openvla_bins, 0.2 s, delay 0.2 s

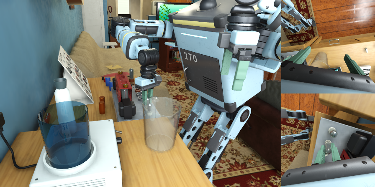R 30 36 899, -1 92 40, -75 25 -61, 19. L 238 -43 511, -1 92 40, -15 40 -91, 110. Base. Camera 496, 1 -92 -40

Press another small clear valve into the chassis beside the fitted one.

128 129 129 128 128 128 32 128 128 128 128 128 128 255 128 128 128
